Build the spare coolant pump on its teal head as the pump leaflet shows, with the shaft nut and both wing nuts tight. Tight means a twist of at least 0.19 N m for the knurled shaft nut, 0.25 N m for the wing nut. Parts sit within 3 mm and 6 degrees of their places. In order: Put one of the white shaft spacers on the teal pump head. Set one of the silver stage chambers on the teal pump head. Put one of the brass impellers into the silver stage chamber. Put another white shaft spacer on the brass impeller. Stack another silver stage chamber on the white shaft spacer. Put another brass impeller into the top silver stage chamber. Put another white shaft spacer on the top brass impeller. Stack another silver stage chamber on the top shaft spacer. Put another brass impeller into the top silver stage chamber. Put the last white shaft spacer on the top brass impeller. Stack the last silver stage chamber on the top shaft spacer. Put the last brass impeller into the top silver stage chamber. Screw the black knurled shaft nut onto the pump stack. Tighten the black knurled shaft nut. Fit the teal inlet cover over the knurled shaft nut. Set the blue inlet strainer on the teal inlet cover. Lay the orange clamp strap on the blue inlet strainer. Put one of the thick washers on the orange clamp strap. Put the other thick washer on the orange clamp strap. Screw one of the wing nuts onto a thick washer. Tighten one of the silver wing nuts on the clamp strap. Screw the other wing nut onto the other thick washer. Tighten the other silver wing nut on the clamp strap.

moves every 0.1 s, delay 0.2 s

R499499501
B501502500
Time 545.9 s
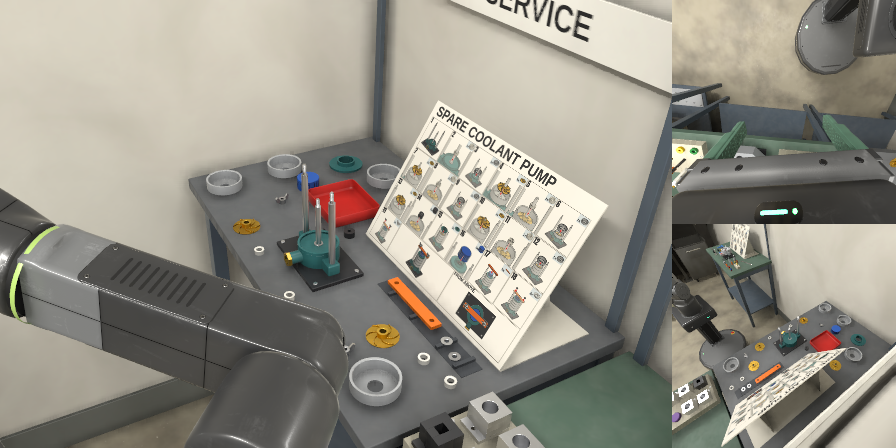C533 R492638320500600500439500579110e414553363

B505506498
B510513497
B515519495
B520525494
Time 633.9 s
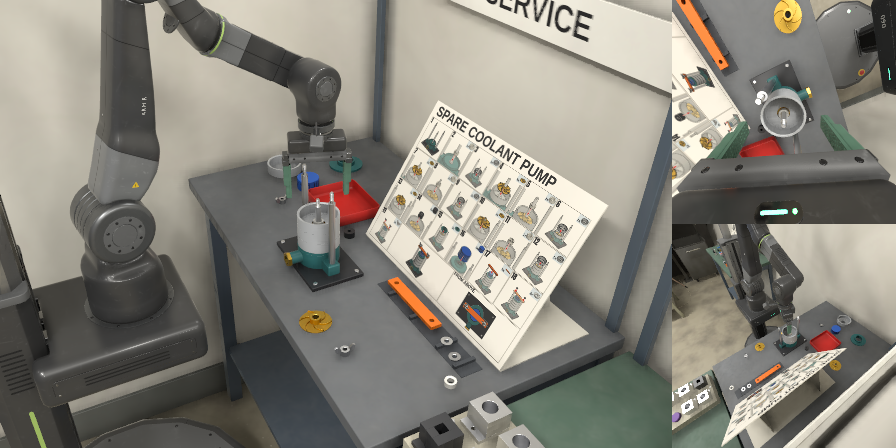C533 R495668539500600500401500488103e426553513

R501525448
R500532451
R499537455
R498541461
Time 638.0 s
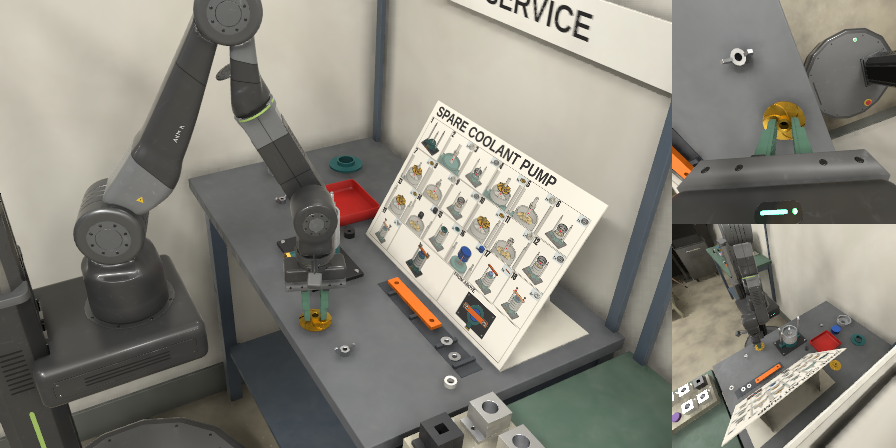C533 R495710498499600500401499489020e459565510

R487456523
R486458529
R488462534501500500500
R492465538
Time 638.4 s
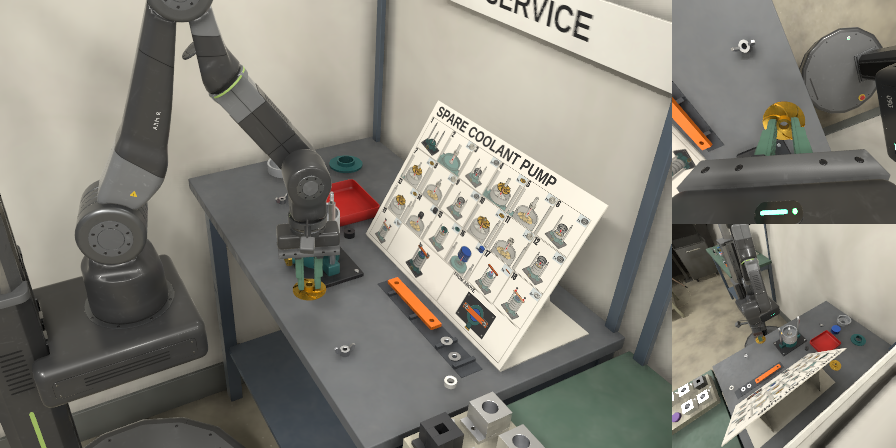C533 R490692506500600499401500489020e437555510

R495467541
R499471543
R503475544
R509480545
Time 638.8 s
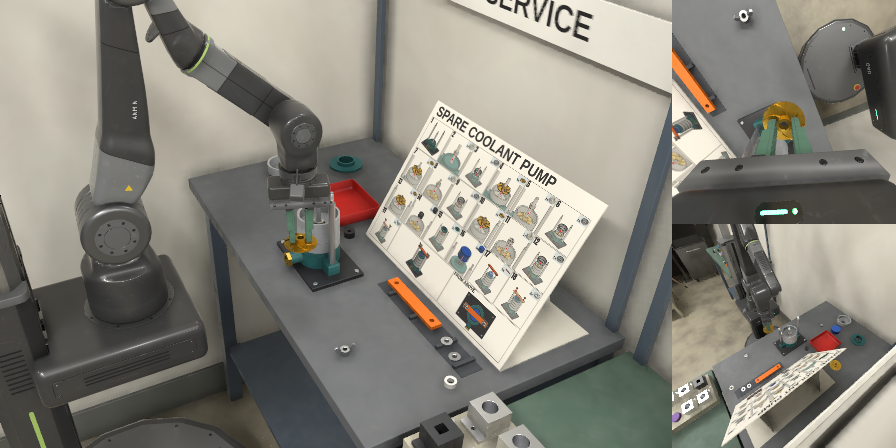C533 R488677523500600500401500488020e424552510

R514485545
R515493539
R513501528
R509506516
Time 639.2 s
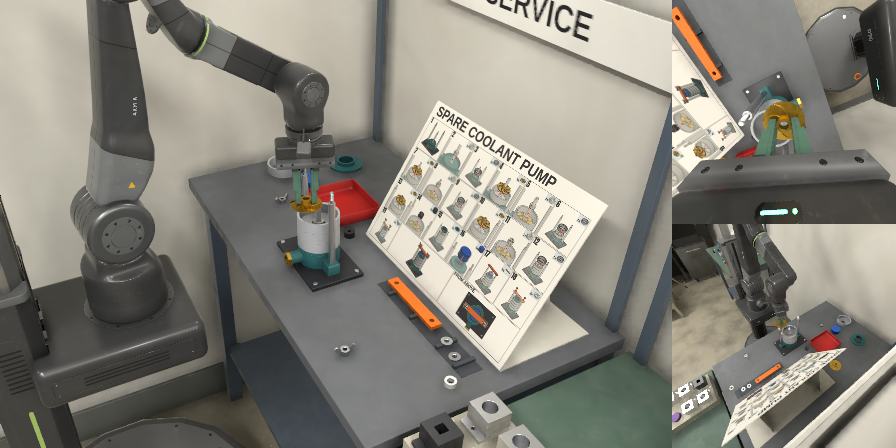C533 R492669542500600500401500488020e426553516

R504507506
R501505501
R500502500
R500500500
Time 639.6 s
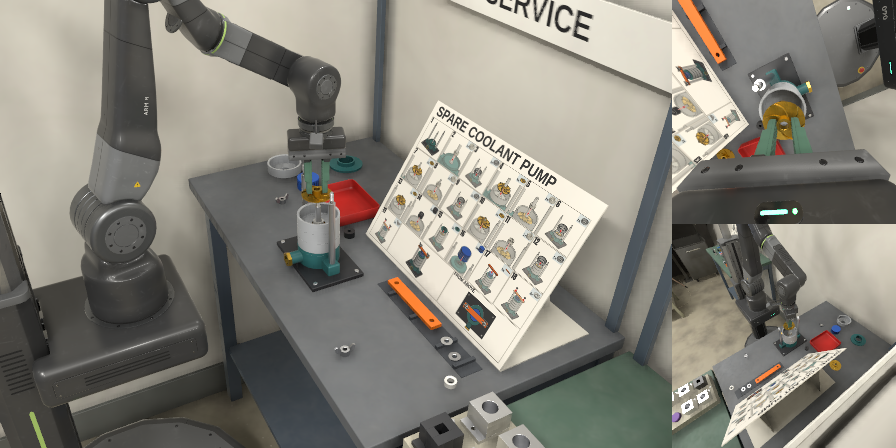C533 R495672548500600500401500488020e430554519

R500500500
hold
hold
hold
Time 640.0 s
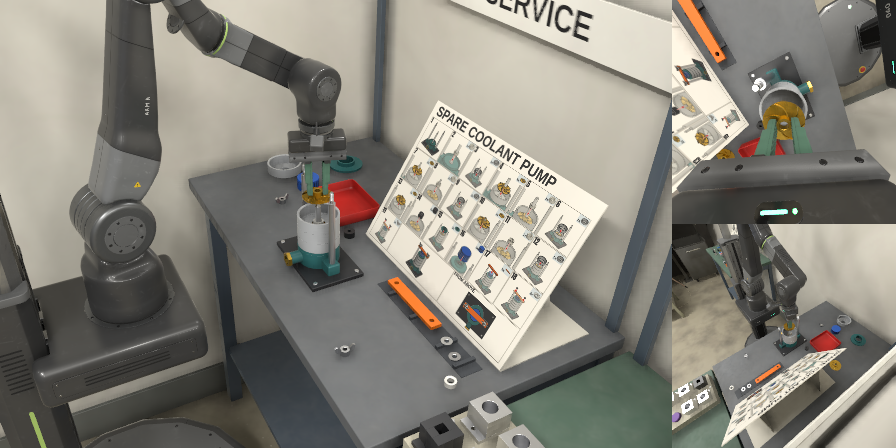C533 R496672548500600500401500488020e430554519

R499503500
R499506500
R499509500
R499509500
R499510500
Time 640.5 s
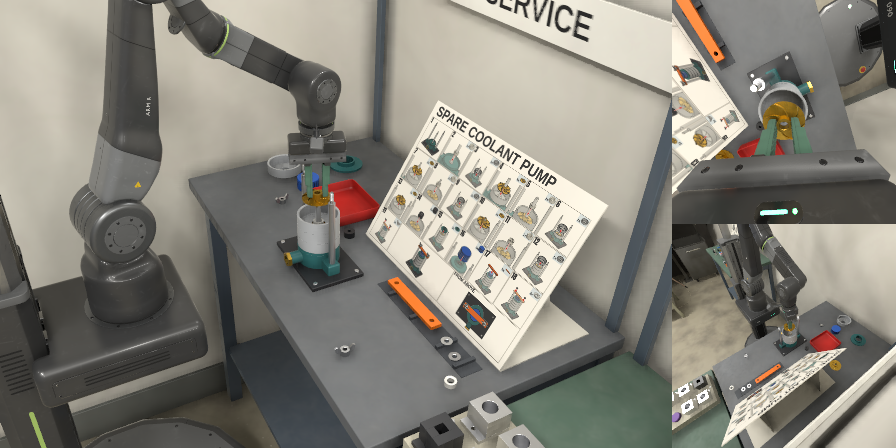C533 R495674548500600500401500488020e432555521

R500511500
R500512500
R499514500
R499516500
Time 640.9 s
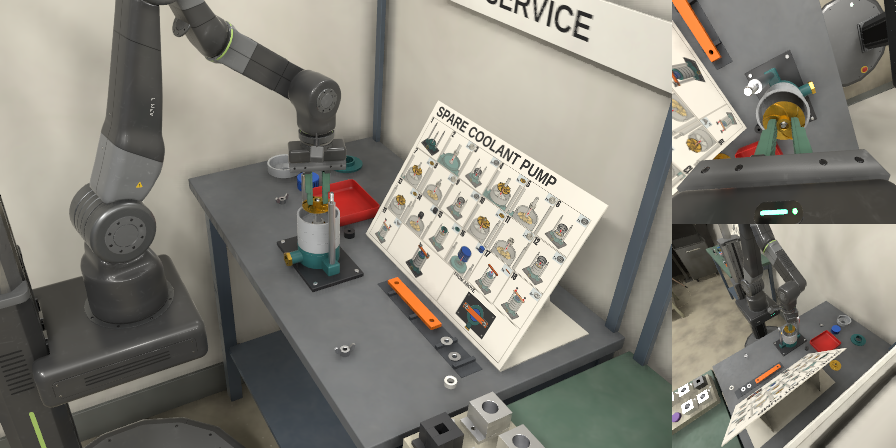C533 R496679548500600500401500488020e435556523

R499516500
R499512500
R499507500
hold
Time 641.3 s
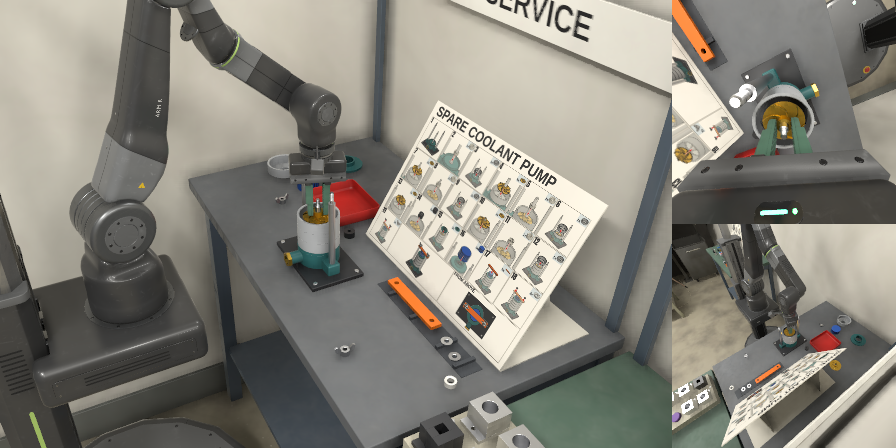C533 R496686548500600500401500488020e439558526

R499501500
hold
hold
R499501500500500500520
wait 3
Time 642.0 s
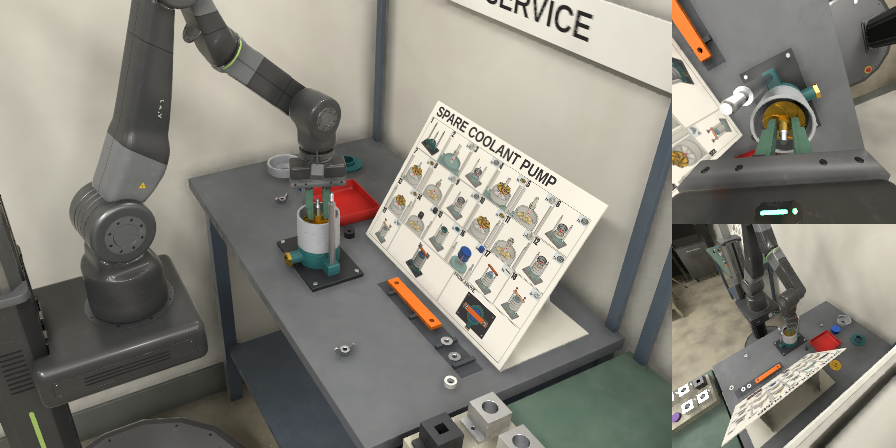C533 R496687548500600500401500488020e439558526

hold
hold
R500496499
R499488499
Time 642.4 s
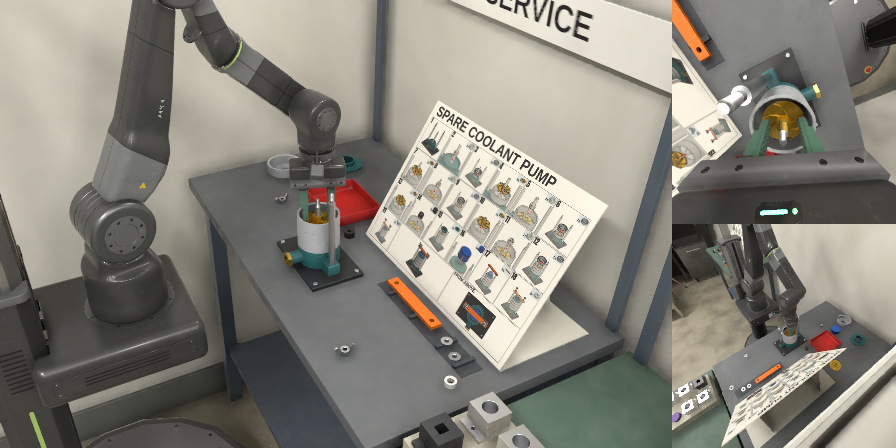C533 R495687548500600500401500488040e439558526

R500475499
R500461498
R505454491500501500500
R512453482500502500500
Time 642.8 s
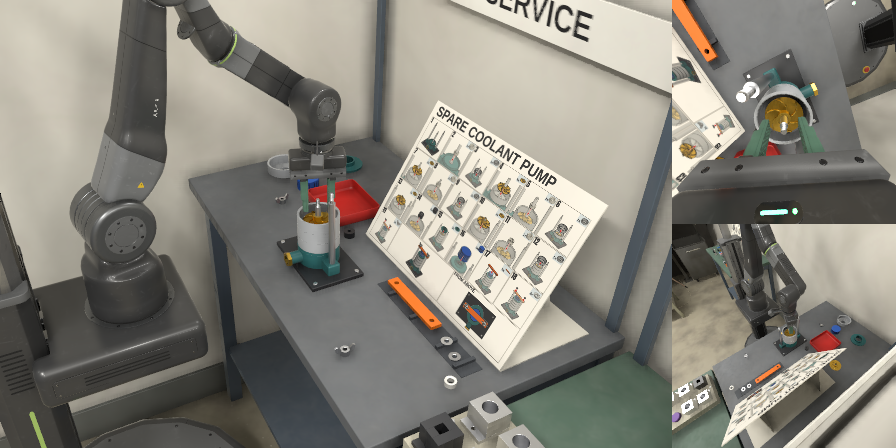C533 R496677548500600500401500488040e433555521

R519462472500503500500
R525474463499504500500
R528486457499504500500
R530496454500505500500
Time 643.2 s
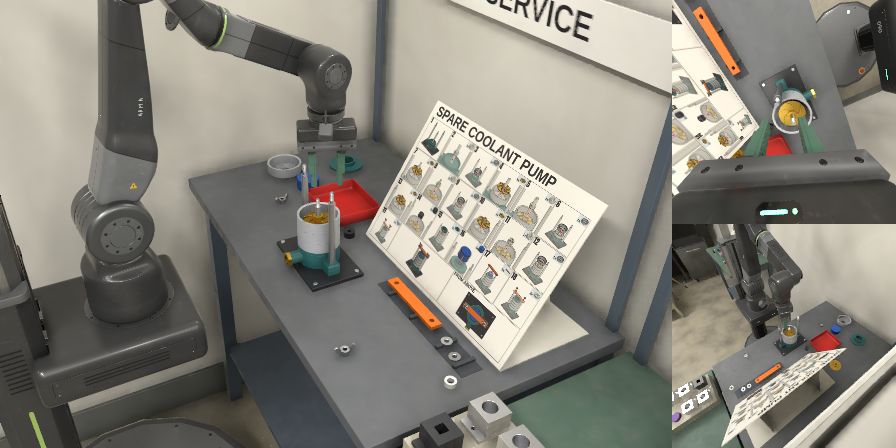C533 R503661537500600500400500493040e428553514

R530503453500505500500
R530507453499505500500
R530510454499505500500
R529513455499505500500
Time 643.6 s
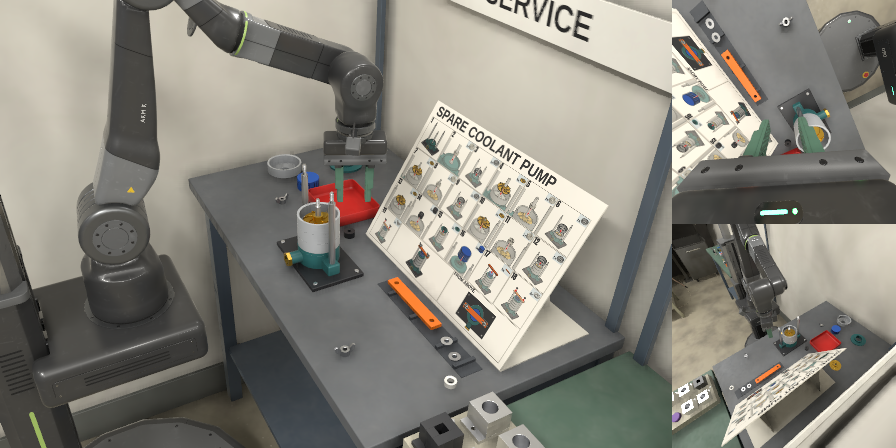C533 R516661517500600501400500500040e437555510

R528517455499505500500
R528520455500505499500
R527522456500505499500
R526522458499505499500
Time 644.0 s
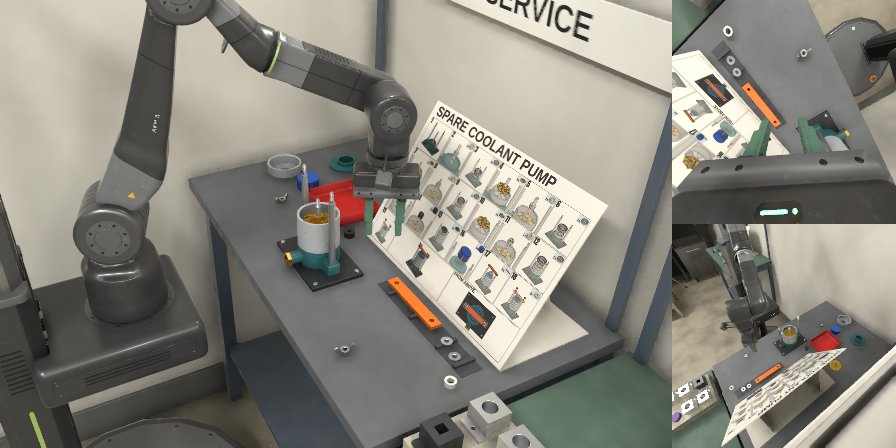C533 R529668497499600501400499508040e451560506

R526523459499505500500
R525525459499505500500
R524528460500505499500
R523531462500505499500
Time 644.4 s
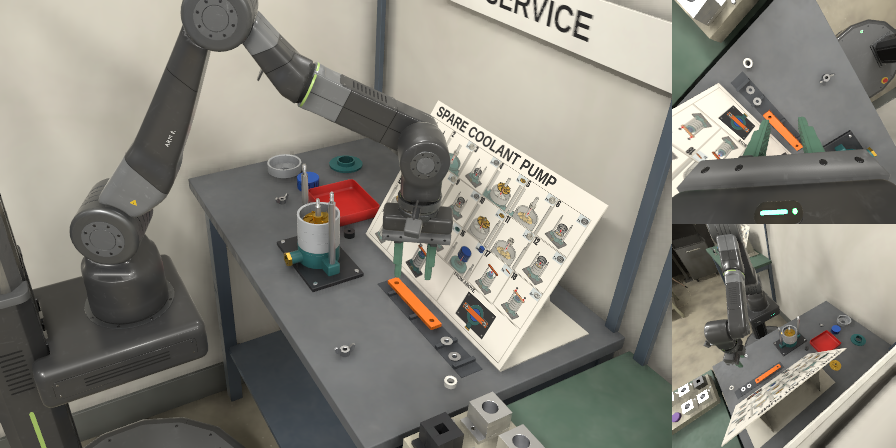C533 R540678478499600500401499515040e466568498

R522534464499505499500
R521536466499504499500
R517534474
R511530484
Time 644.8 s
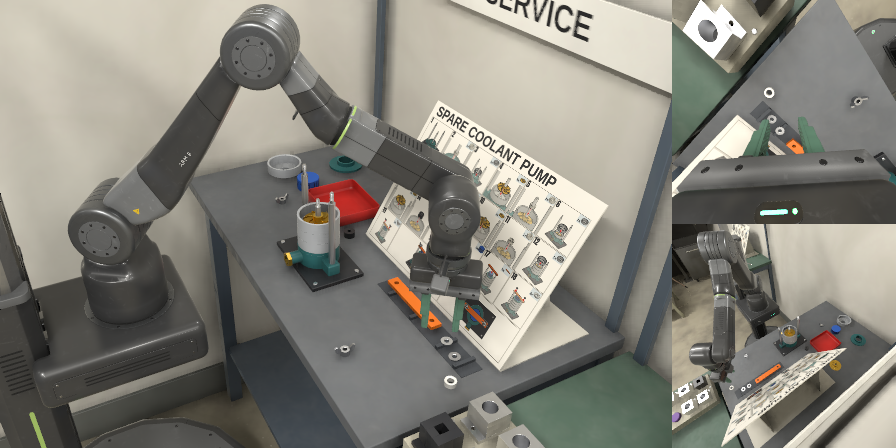C533 R551693462500600500402500522040e480580490

R505522493
R501513498500501500500
R500507501
R499503501
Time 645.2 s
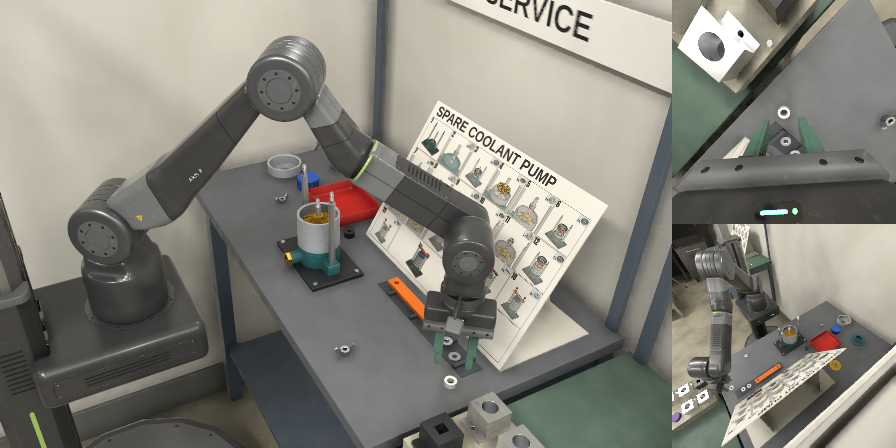C533 R554703457500600500403500523040e487588486

R499501501
hold
hold
hold
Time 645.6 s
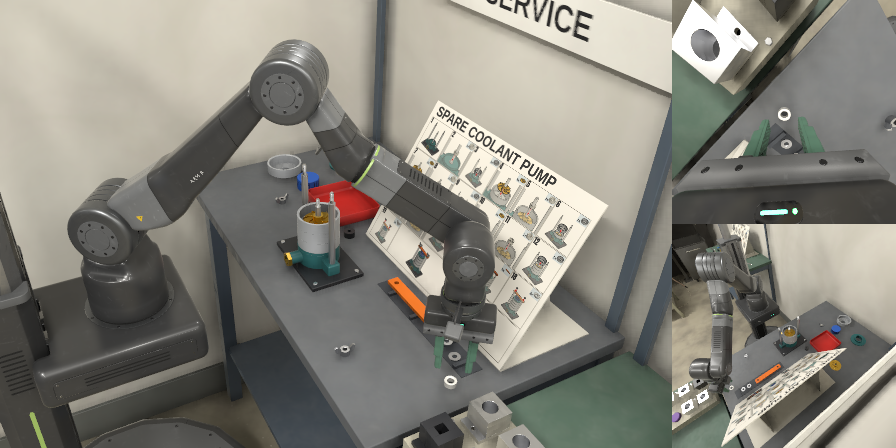C533 R554704458500600500403500523040e487588486

hold
hold
hold
R498498501
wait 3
R499504500
R498510500
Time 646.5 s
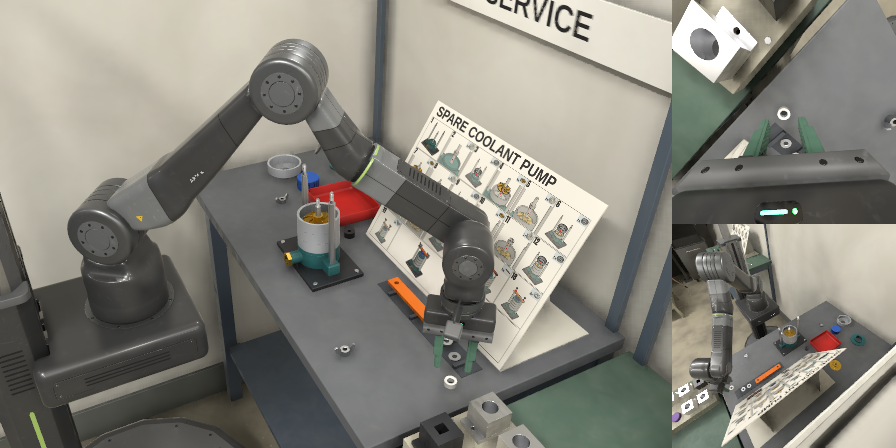C533 R554704458500600500403500523040e487588487

R498515500
R499517500
R499515500
R499511500
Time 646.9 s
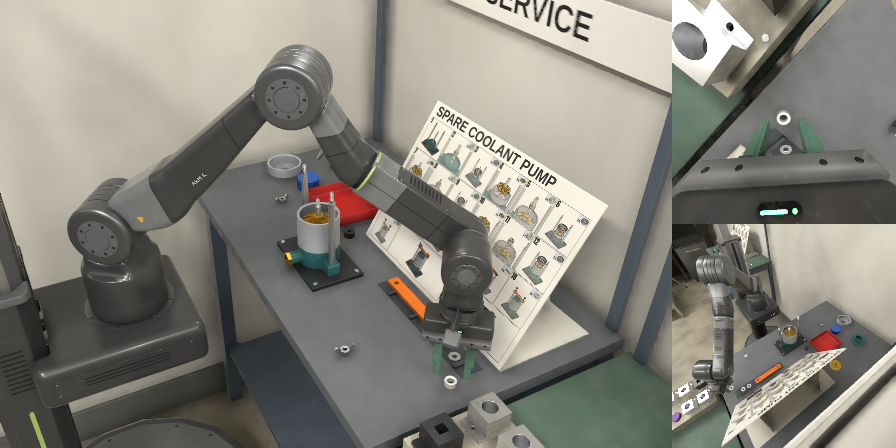C533 R554710458499600500403499523040e490591486

R499507500
R499504501
hold
hold
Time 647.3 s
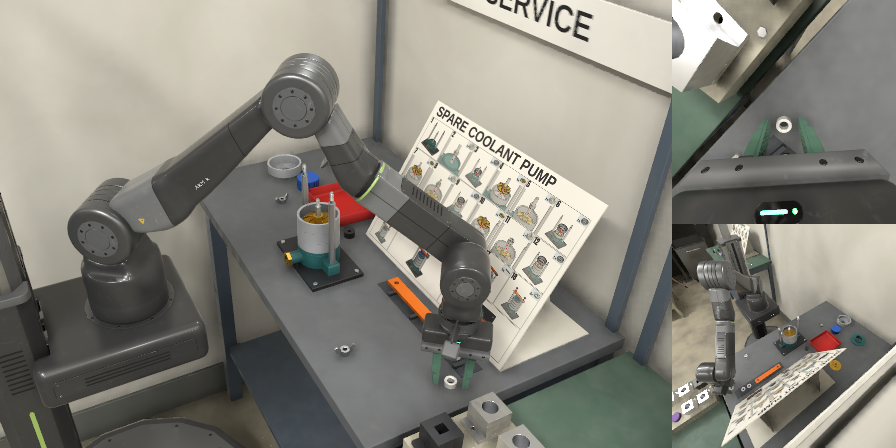C533 R554714458500600500403500523040e491593486

hold
R499499500500500500460
hold
hold
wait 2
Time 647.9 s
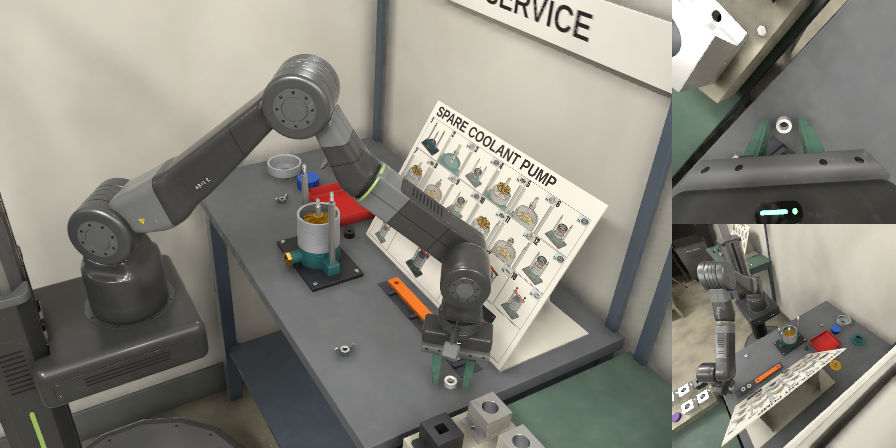C533 R554714458499600500403499523023e491593486

hold
R498495501
R498487502
R494477508
R486468519500499499500
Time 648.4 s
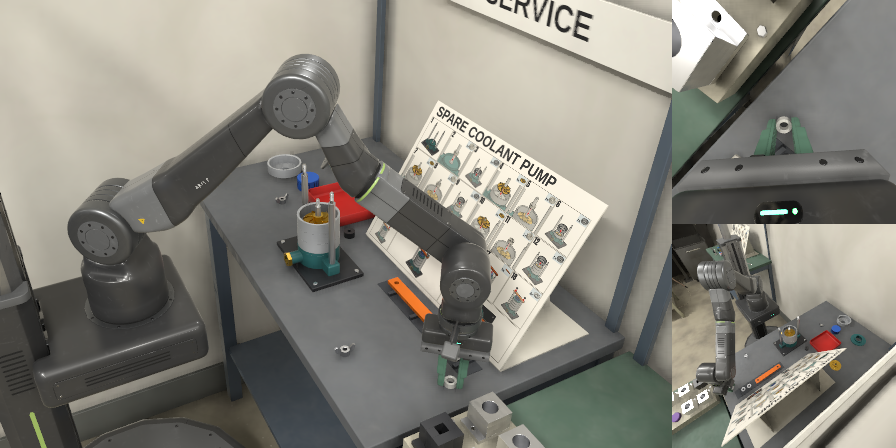C533 R554713458499600500403499523021e490592486

R479464528500498499500
R473465532500497500500
R469470533500497501500
R465473534500496501500
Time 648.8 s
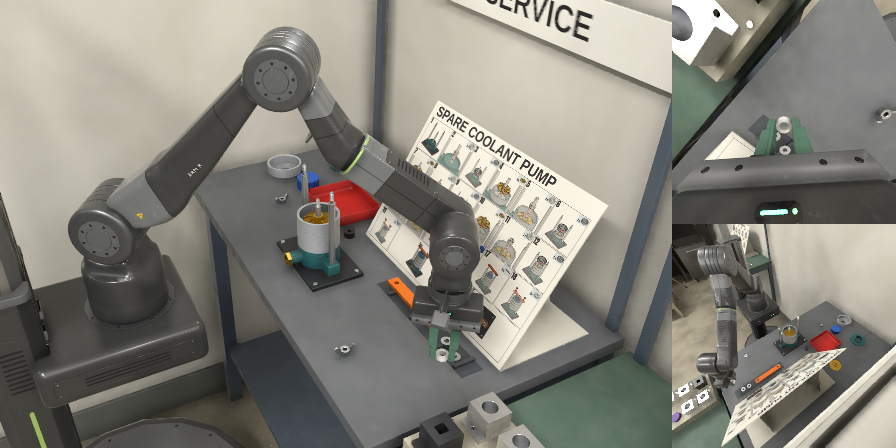C533 R547700467501600500402501521021e479579493

R463475535500496501500
R462477535500496500500
R462479535500496500500
R462480535500496501500
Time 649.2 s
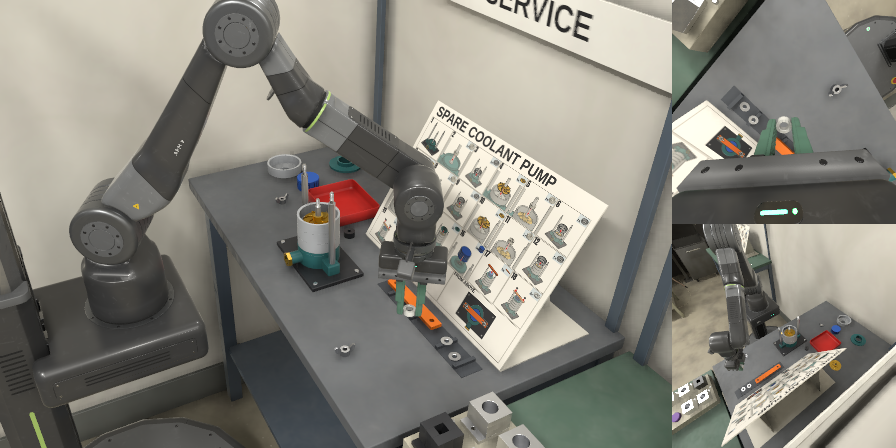C533 R533689482500600500401500516021e464567501

R461481536501496501500
R460481536501496500500
R460481537500496500500
R460482539500496501500
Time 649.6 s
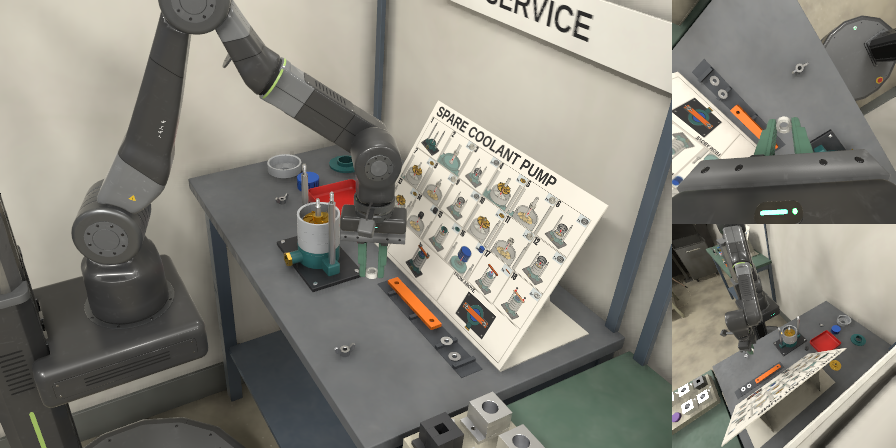C533 R516680497500600500400500510021e446558507

R463484540501496501500
R465485541501496500500
R470486544500496500500
R476488548500496501500
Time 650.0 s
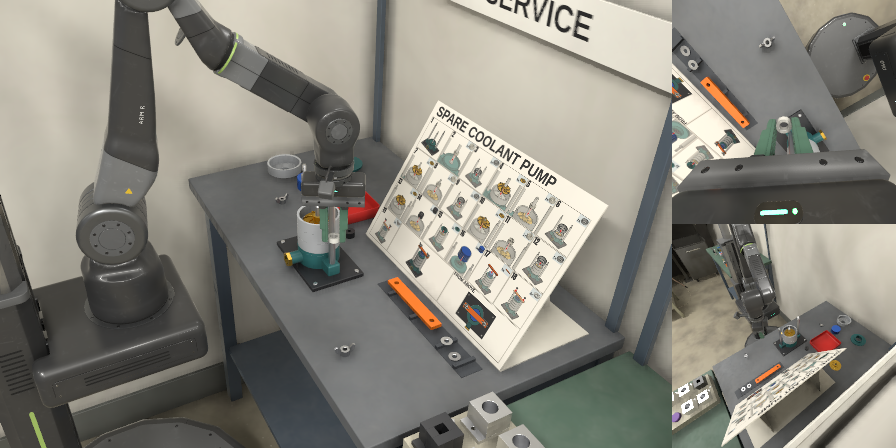C533 R500673514500600500400500504021e428553509

R486492551501497501500
R496496553501497501500
R505502548
R511508536501499500500
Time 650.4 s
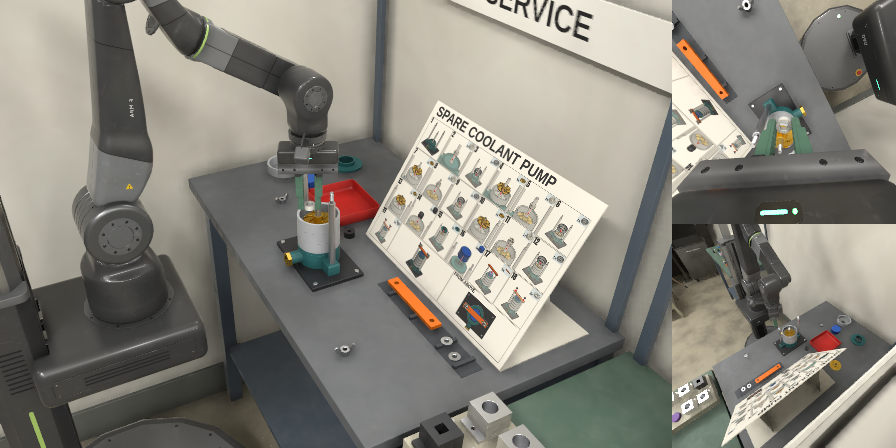C533 R491669535500600499400500499021e424552513

R510511522
R506510509
R502507502
R500504499
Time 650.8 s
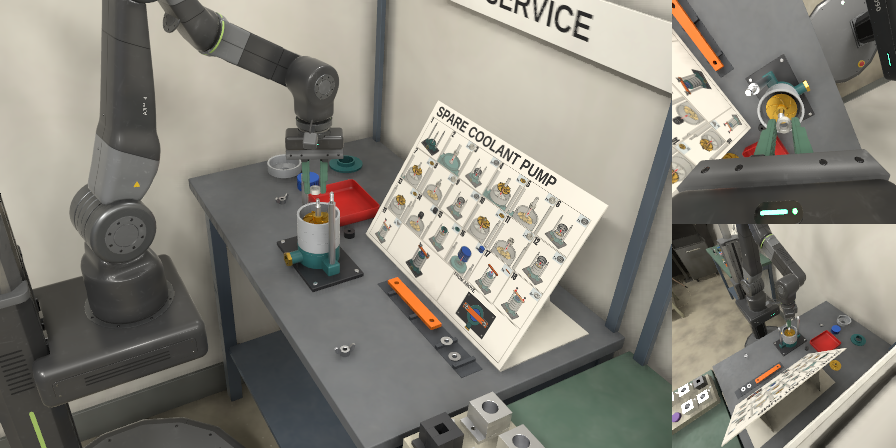C533 R495672548500600500400500497021e430554520

hold
hold
hold
hold
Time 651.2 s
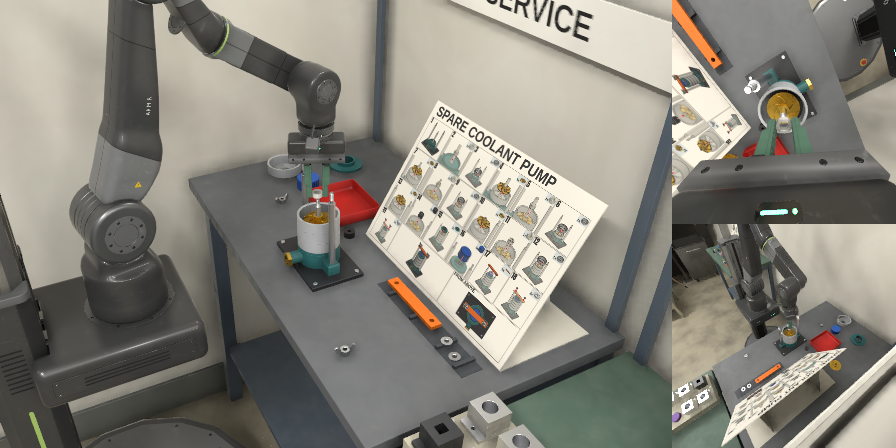C533 R495674548500600500400500497021e431555520

hold
R501500499
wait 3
R499504499
R499508499
R499510499
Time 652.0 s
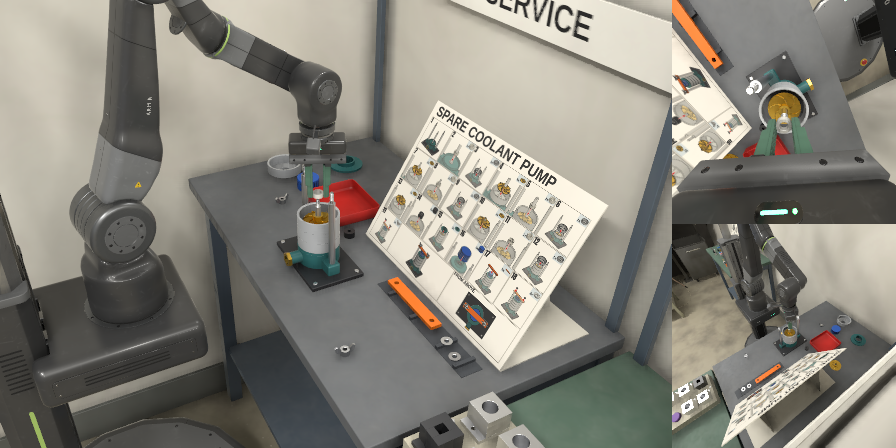C533 R496674548500600500400500497021e432555521

R499511499
R499511499
R499511499
R500512500
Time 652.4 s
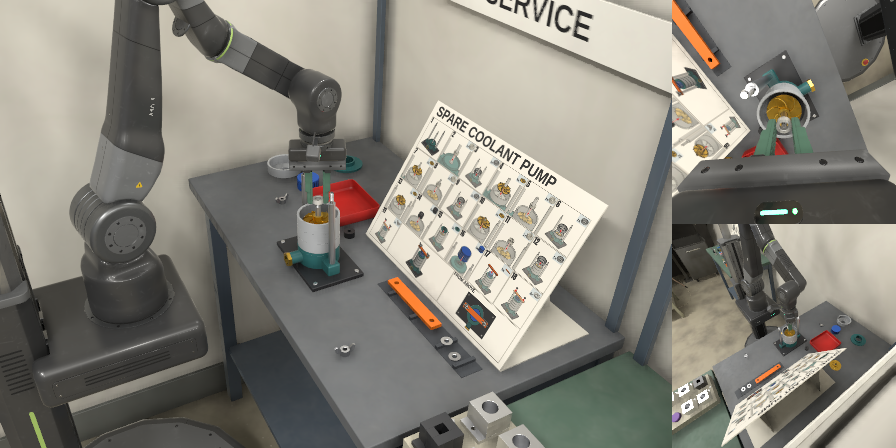C533 R496679548500600500400500497021e434556522

R500512500
R500509500
R500506499
R500504499
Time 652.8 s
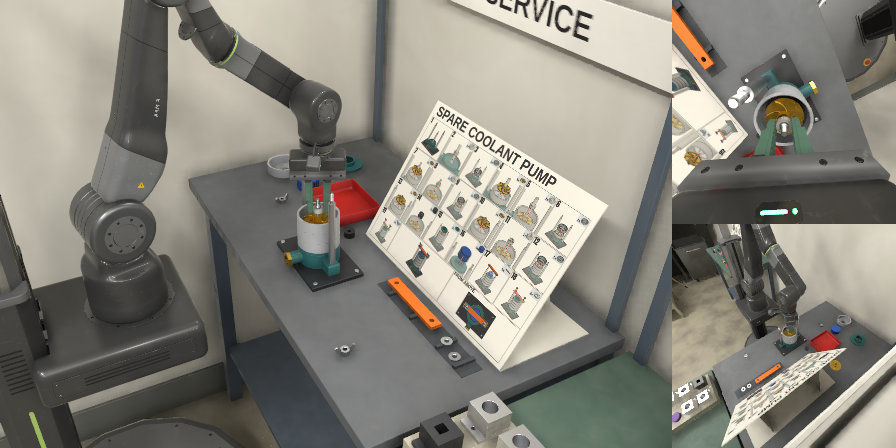C533 R496684548500600500400500497021e437557525

hold
hold
R500500500500500500515
R500500500500500500513
hold
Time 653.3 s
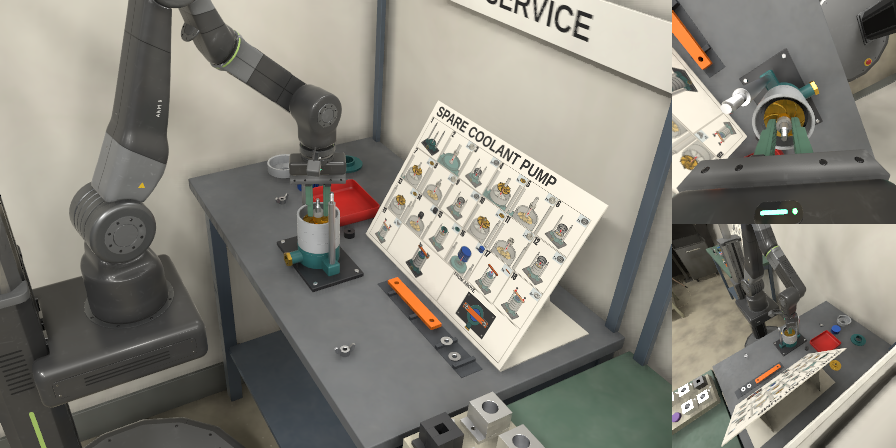C533 R496685548500600500400500497021e438558525

hold
R499500499
hold
hold
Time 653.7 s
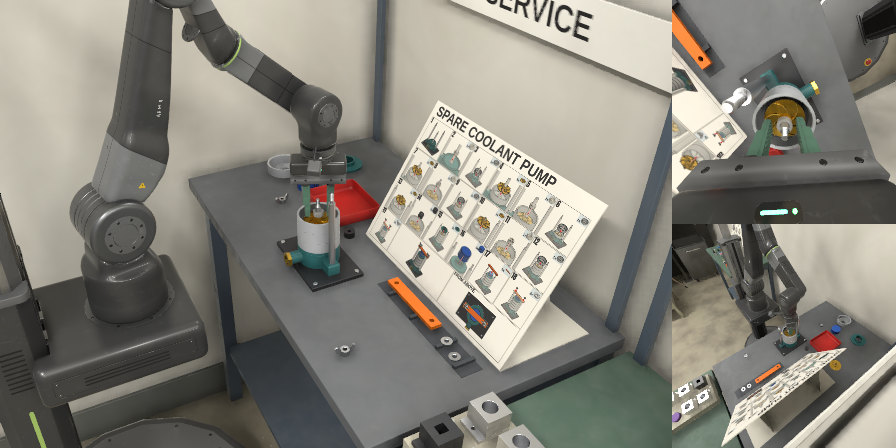C533 R496685548500600500400500497034e438558525

hold
R499492500500500500540
R499483499500500500540
R499469500500500500540
R499458503500500500540
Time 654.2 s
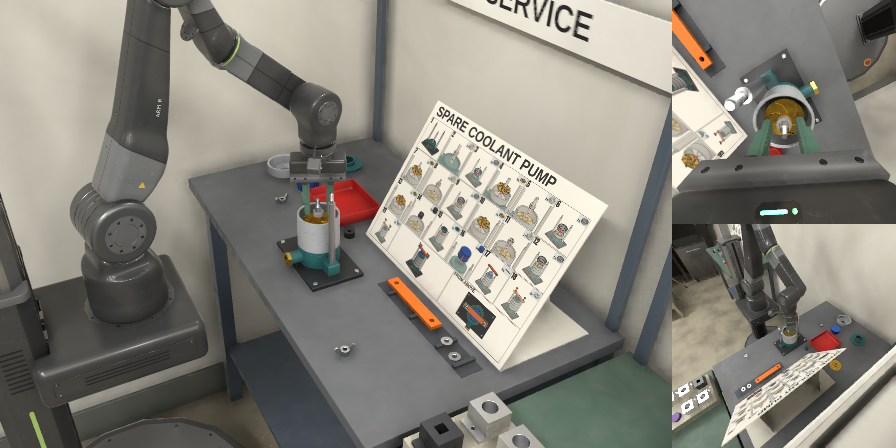C533 R496682548500600500400500497034e436557524

R497453511500500500540
R494456521500499500540
R490467534500499500531
R488480543500499500500
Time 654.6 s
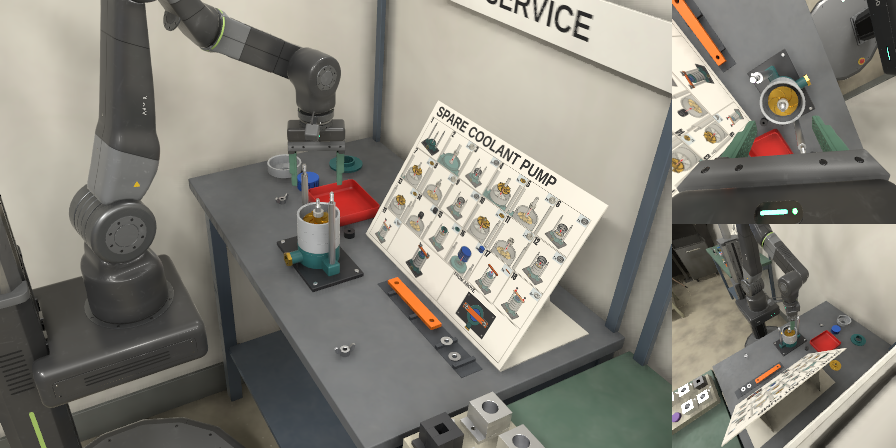C533 R495663553500600500400500497100e426553518

R487492550
R487501553500499500500
R488508552500498500500
R489513550
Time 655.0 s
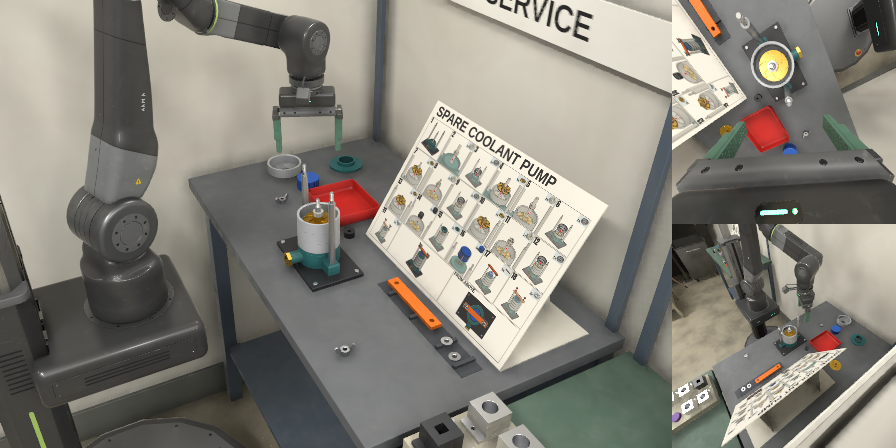C533 R489658574500600499400500495110e425554524

R489517549501499501500
R488519549501499501500
R487521547501498500500
R487522545
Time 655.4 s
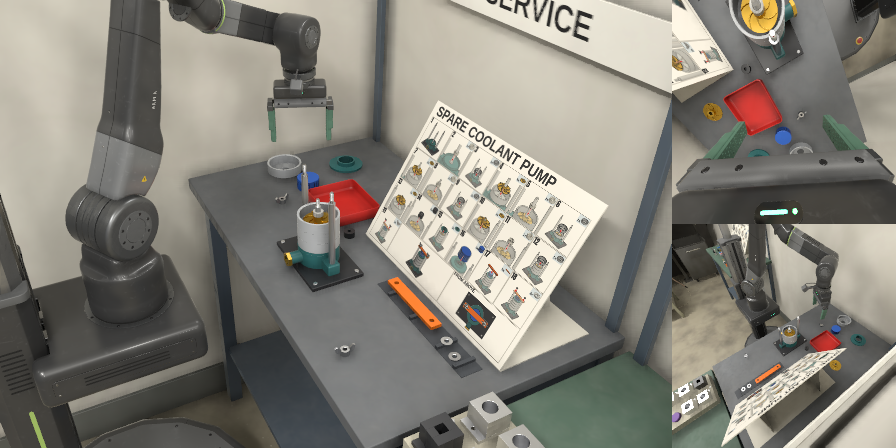C533 R485665596500600499400500493110e429559538

R487524544501499500500
R488526544501499500500
R489527543501498500500
R490527542
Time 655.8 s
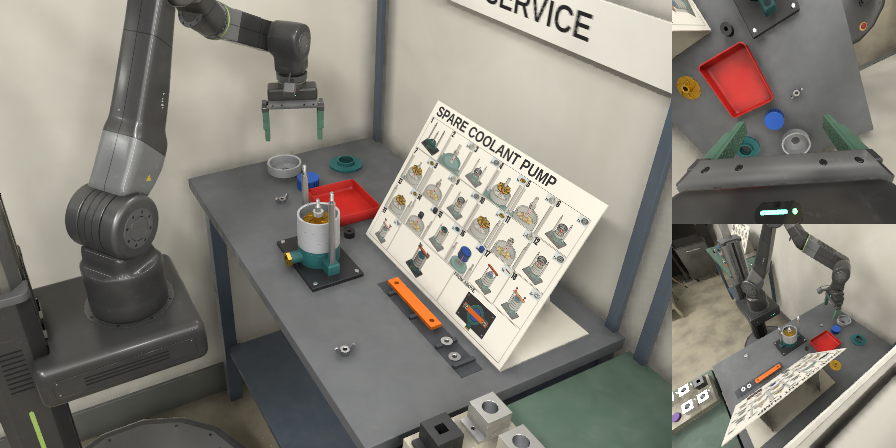C533 R479676616500600499400500491110e431567554

R490528541501499500500
R490529540501499500500
R490531538
R490531536500499500500
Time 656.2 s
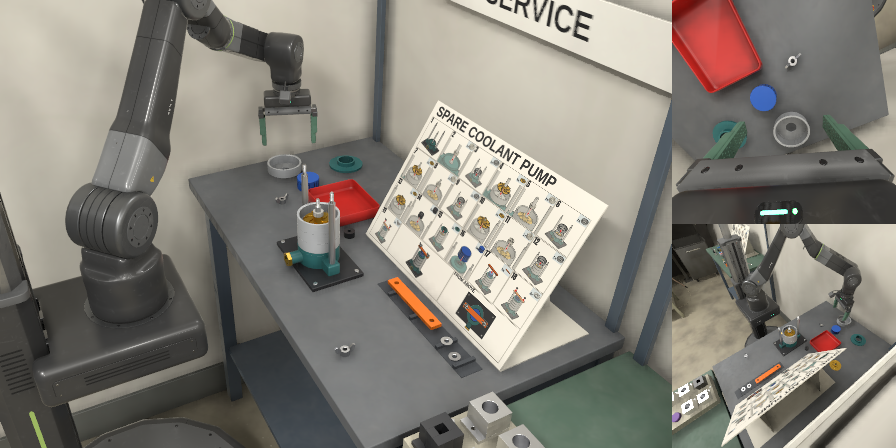C533 R475688634500600500401500489110e433579570

R492527528
R495521519
R497513509
R498507502
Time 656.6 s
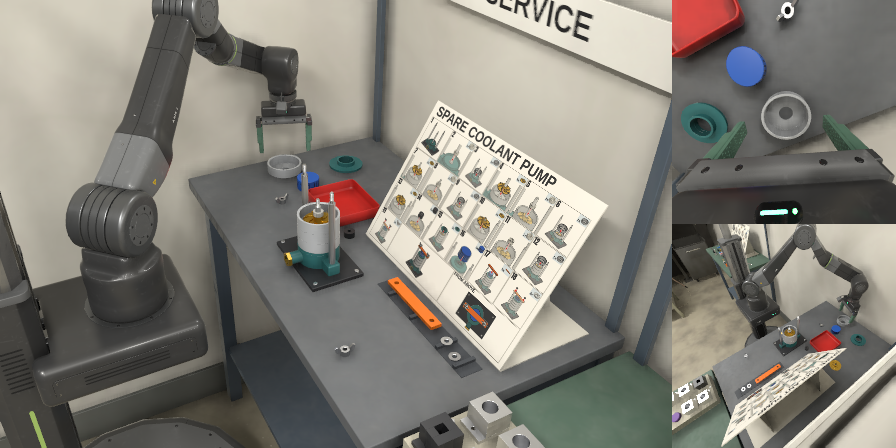C533 R472700647500600499401500488110e433590581

R499503499501500500500
R499502498
hold
hold
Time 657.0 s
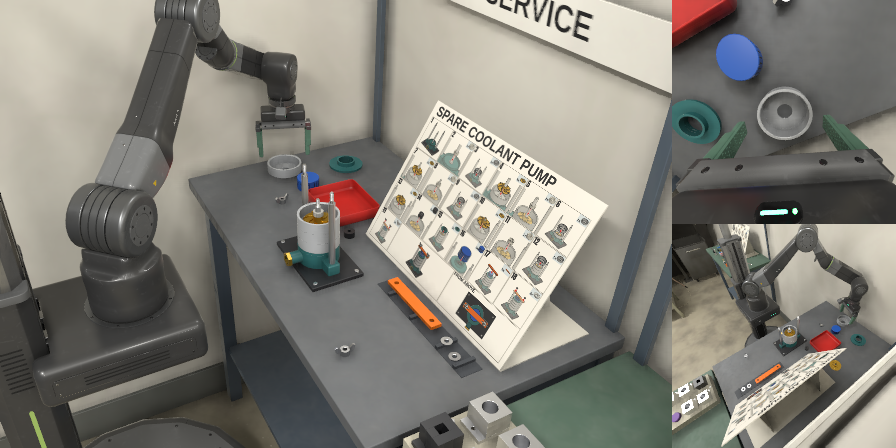C533 R472703648500600500401500488110e433592582

hold
hold
hold
R500498498
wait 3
R499506499
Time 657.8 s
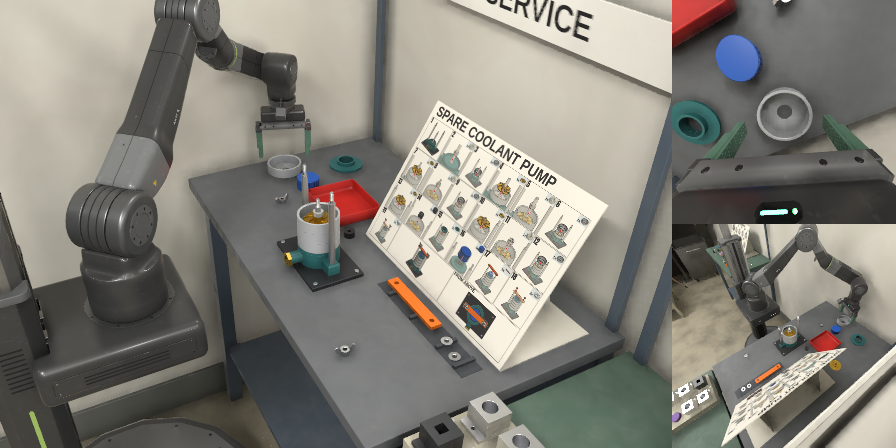C533 R472703648500600500401500488110e433591582

R499513498
R499516498
R499514499
R499511499
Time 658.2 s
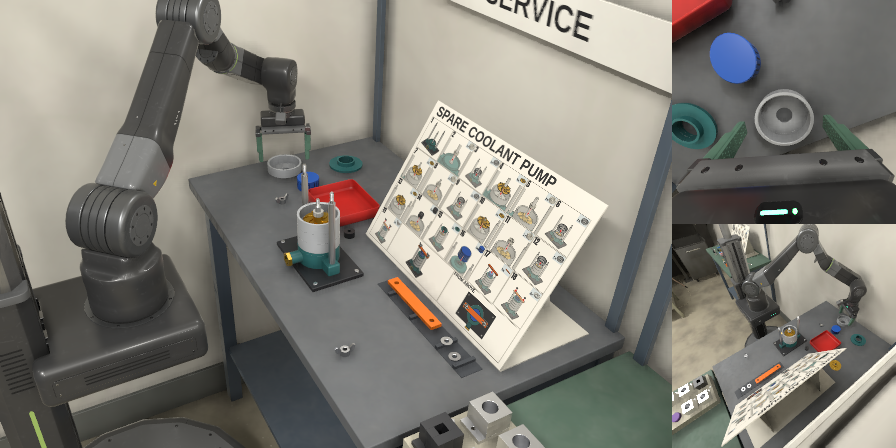C533 R472708648500600500401500488110e433594584

R499507499
hold
hold
hold
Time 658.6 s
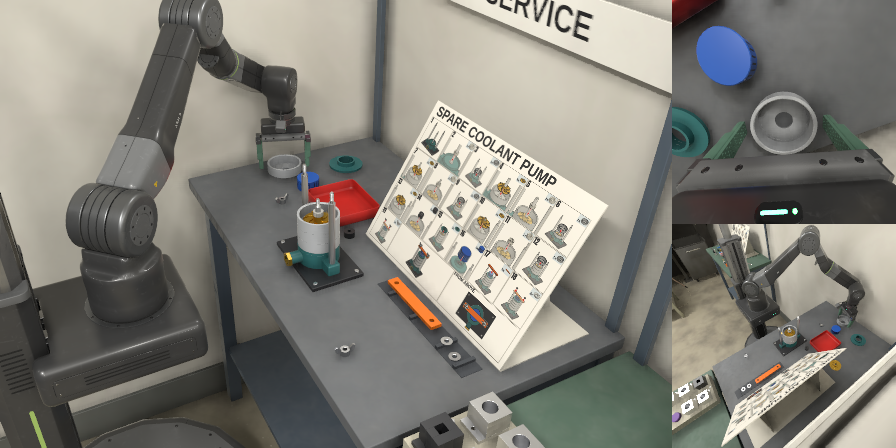C533 R471711648500600500401500488110e434595585

R500499498500500500460
R500499498500500500460
R500499499500500500460
hold
R500499499500500500460
R500499499501500500460
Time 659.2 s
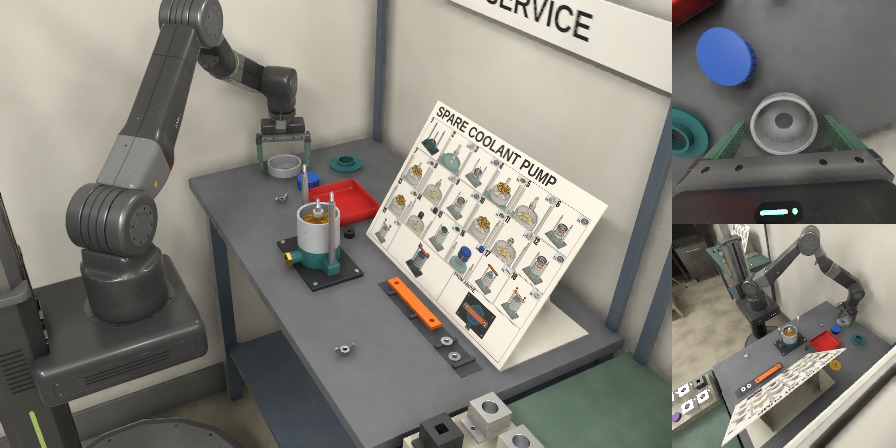C533 R471711648500600500401500488096e434595585

R500499499501500500490
R499499499500500500490
R499495498500500500490
R500488497
